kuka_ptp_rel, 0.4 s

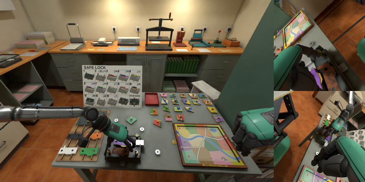R joints 5 59 18 129 107 -102 -49, 296 -260 1082, 0 0 -100, -3 100 0, 0, tips 15 59 118, 24 48 125, 5 40 120, -10 42 60, -21 41 54. L joints 88 57 -114 110 110 -37 -57, 371 119 874, 0 0 -100, 2 100 0, 94, tips 15 6 124, 24 -101 125, 7 -103 125, -10 -40 66, -21 -39 59. Torso joints 326. Base. Head 6 34. Camera 110 10 1397, 80 9 -60, 11 -99 -1

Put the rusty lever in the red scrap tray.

L: PTP_REL {A1 -0.60, A2 -0.41, A3 -0.31, A4 -0.56, A5 0.01, A6 0.67, A7 -0.51}
L: GRIP(95.7)
L: SET_index({index_x -1.1, index_y -0.5, index_z 0.1})
